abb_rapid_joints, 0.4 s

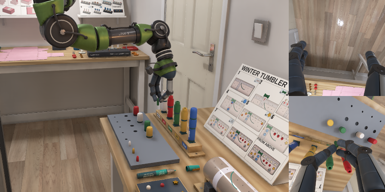R joints -6 7 85 -31 -86 -107, 510 -217 144, -10 11 -99, -37 92 14, 0, tips 0 -9 145, 12 9 147, -12 4 145. L joints 65 32 64 -38 -110 -74, 253 741 238, 0 0 -100, -100 0 0, 126, tips 0 75 145, 12 -74 147, -12 -74 147. Torso joints 841. Base. Camera 72 -1178 519, 34 88 -33, 93 -36 2
T_ROB_R: MoveAbsJ [-5.8,7.0,85.2,-31.3,-85.8,-106.9], vmax, fine, tool0;
T_ROB_R: g_MoveTo 0.0;
T_ROB_R: Set_thumb [0.0,-8.6,145.0];
T_ROB_R: Set_index [11.5,8.7,147.0];
T_ROB_R: Set_middle [-11.5,4.3,144.8];
T_ROB_L: MoveAbsJ [65.0,31.5,63.9,-38.3,-110.1,-73.9], vmax, fine, tool0;
T_ROB_L: g_MoveTo 126.1;
T_ROB_L: Set_thumb [0.0,75.2,145.4];
T_ROB_L: Set_index [11.5,-74.1,146.5];
T_ROB_L: Set_middle [-11.5,-74.1,146.5];
Set_torso [841.5];
Set_base [0.0,0.0,0.0];

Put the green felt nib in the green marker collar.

T_ROB_R: MoveAbsJ [-5.0,16.7,75.7,-30.2,-87.0,-108.3], vmax, fine, tool0;
T_ROB_R: Set_thumb [0.0,-5.1,143.7];
T_ROB_R: Set_index [11.5,1.9,144.1];
T_ROB_R: Set_middle [-11.5,4.9,145.4];
Set_base [0.2,0.1,0.0];
